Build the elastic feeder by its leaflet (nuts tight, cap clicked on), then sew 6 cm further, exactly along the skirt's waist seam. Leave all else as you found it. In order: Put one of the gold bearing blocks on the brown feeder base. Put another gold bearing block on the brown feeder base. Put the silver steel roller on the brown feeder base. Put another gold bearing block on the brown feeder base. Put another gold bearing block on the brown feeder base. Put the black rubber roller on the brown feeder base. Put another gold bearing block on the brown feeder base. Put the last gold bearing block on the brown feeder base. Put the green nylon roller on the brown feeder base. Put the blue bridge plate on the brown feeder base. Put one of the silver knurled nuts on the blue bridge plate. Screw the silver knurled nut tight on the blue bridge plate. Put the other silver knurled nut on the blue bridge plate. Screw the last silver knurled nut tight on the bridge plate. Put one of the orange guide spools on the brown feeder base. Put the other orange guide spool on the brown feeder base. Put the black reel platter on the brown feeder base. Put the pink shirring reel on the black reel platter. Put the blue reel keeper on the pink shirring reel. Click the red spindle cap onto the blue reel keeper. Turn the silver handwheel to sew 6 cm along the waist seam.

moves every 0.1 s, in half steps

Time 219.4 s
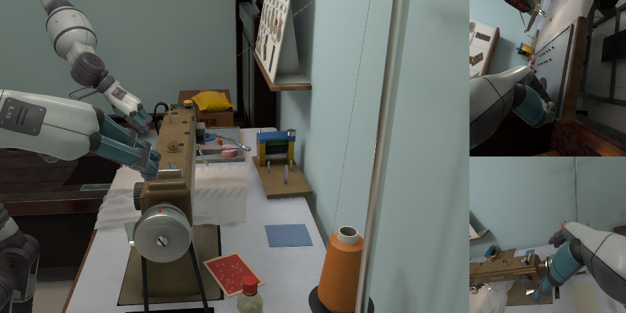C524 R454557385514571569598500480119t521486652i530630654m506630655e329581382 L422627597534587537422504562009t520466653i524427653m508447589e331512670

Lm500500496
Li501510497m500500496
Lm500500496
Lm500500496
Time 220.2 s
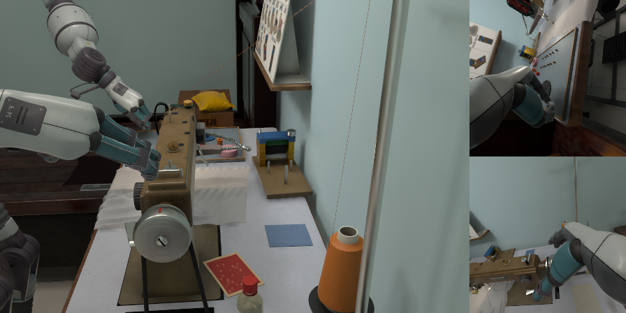C524 R454557385514571569598500480119t521486652i530630654m506630655e329581382 L425622595535586536424503564009t521465652i524426654m509445580e332510671

L572454451500518500500t502491499i501507498m500499498
L591460438500524500500t502493499i501506498
L601468435500528500500t501492498i501508497
L601470437498530501500t501490497i502509497
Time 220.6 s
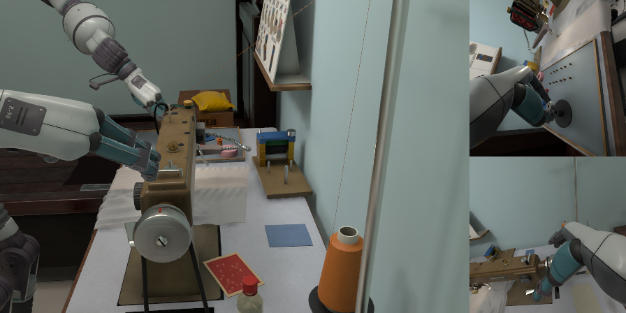C524 R454557385514571569598500480119t521486652i530630654m506630655e329581382 L445614581541586530437503578010t521465653i524426654m509444579e339519667

L600468439498530501500t501487497i502512497
L599468438500530500500i502512496e575538471
L601470435500528500500t501486497i502514496
L602470433498526501500
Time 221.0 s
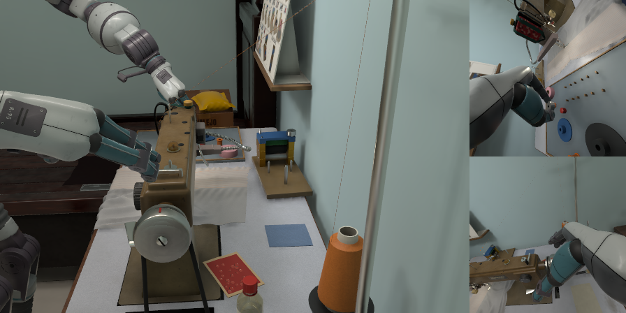C524 R454558385514571569598500480119t521486652i530630654m506630655e329581381 L467607566546587520455503589009t521464653i524426654m509444578e356527661

L604464434498524501500
L603464434500522500500
L604464434500520500500
L603470430498520501500
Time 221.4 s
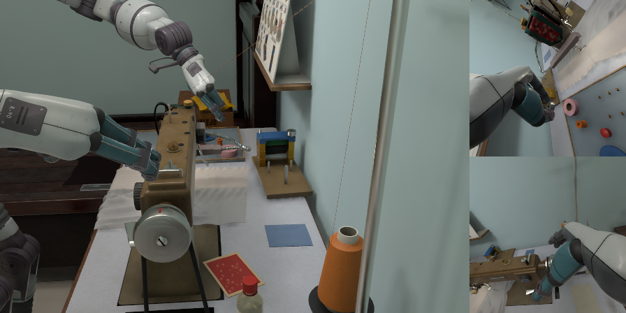C524 R454557385514571569598500480119t521486652i530630654m506630655e330581381 L490600551548587512470503595009t521464653i524426655m509445578e378530650

L601478429498518501500
L599488431500516500500
L594494435499512498500
L570504451499508498500
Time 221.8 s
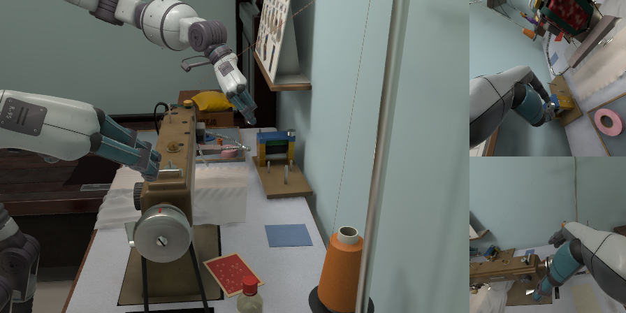C524 R454558385514571569598500480119t521486652i530630654m506630655e330581381 L512597536549587506481503598009t521464653i524426655m509444578e398532635

L544510468
L520506485
hold
Lt501489497i502512496
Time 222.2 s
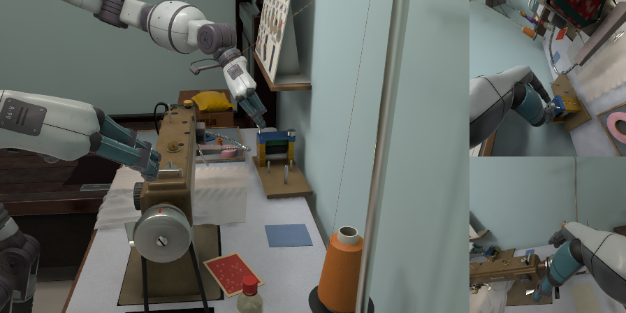C524 R454557385514571569598500480119t521486652i530630654m506630655e330581381 L516598533550587506482503598009t521464653i524426655m509444578e403534629

L498502501500502500500t501493499i501508498
L500502500t500495499i500506498
hold
hold
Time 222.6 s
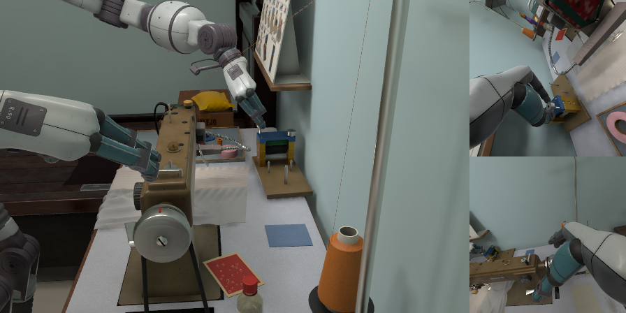C524 R454558385514571569598500480119t521486652i530630654m506630655e330581382 L516599533549587506483503598010t520465653i524425654m509444578e403534629

L501502502497498499500t501494499e498496501
L501508502496498499500
L501510502496500499500
L498514501
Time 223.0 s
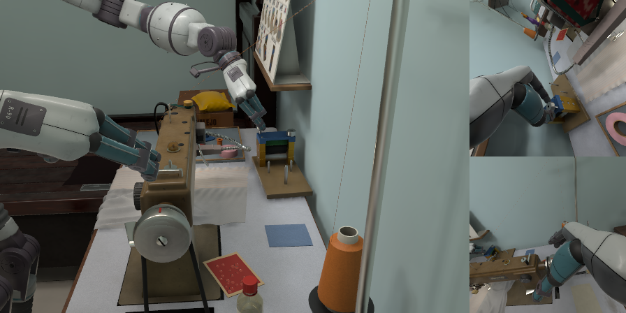C524 R454558385514571569598500480119t521486652i530630654m506630655e329581382 L516601533550587504482506598010t520466653i524426654m509444578e402534629

L500510500
L500508500
L497512499
L499510498
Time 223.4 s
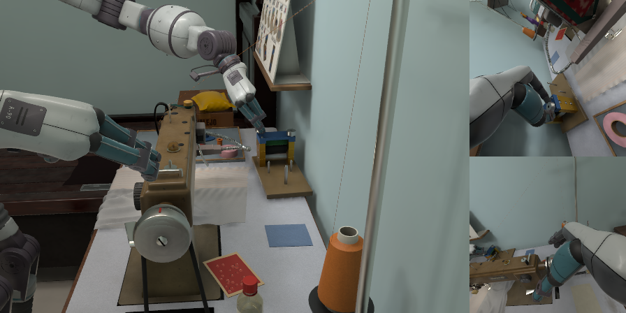C524 R454557385514571569598500480119t521486652i530630654m506630655e329581382 L515603533550587504482506598010t520466653i524426654m509444578e402535629

L500506500
Lt501492498i501507498
Lt501490498i501509498
Lt501489497i501510497
L500500500t502487497i502511496
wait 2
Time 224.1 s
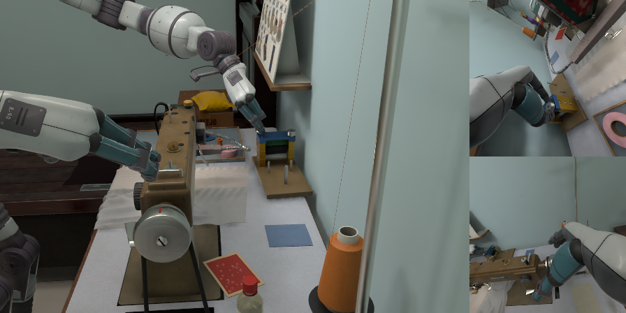C524 R454558385514571569598500480119t521486652i530630654m506630655e329581382 L515603533550587504482506598009t520465653i524426654m509445578e402535629

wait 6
Lt501494499i501506499
Lt501500500i500501500
Lt500501500i500499500
hold
Lt500501500i500499500
hold
Lt500503500i499497500
hold
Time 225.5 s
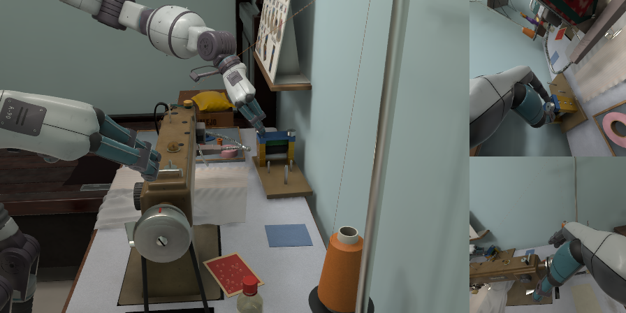C524 R454557385514571569598500480119t521486652i530630654m506630655e329581382 L515603533550587504482506598015t520469653i524423654m509445578e402535629

Lt501501500i500497500m500500502
Lt501499500i500496500
L509502503t501498500m500501509
L527504510497502499500t501498500i499497500m500501506
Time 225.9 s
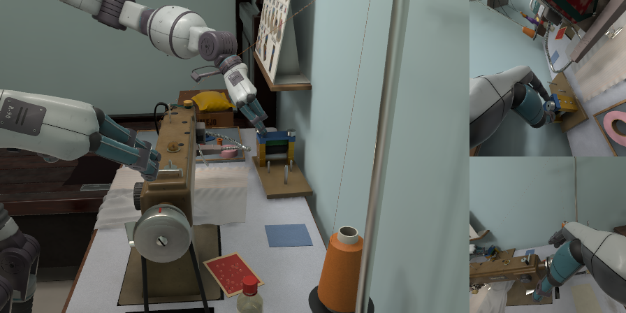C524 R454557385514571569598500480119t521486652i530630654m506630655e329581382 L517603534550587504483506598016t520468653i523418654m509446585e402535628

L530504520
L513504534m500502505
L489502529
L466502507m500501504
